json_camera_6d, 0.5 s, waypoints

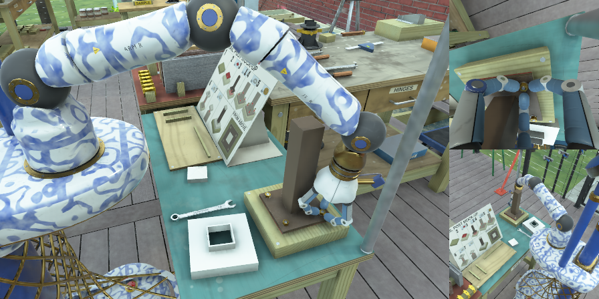R 228 150 715, -8 72 69, -43 60 -67, 17, tips 0 -17 132, 15 9 133, -13 8 132. Base. Camera 1349, -2 -82 -57
{"arm": {"position": [0.228, 0.150, 0.715], "rotation": [0.899, 0.349, -0.265, -0.432, 0.601, -0.673], "gripper": 0.017, "thumb": [0.000, -0.017, 0.132], "index": [0.015, 0.009, 0.133], "middle": [-0.013, 0.008, 0.132]}, "base": [0.000, 0.000, 0.000]}

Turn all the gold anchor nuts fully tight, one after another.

{"arm": {"position": [0.217, 0.154, 0.711], "rotation": [0.956, 0.268, -0.116, -0.268, 0.647, -0.714], "gripper": 0.018, "thumb": [0.000, -0.017, 0.132], "index": [0.014, 0.009, 0.132], "middle": [-0.014, 0.008, 0.132]}, "base": [0.000, 0.000, 0.000]}
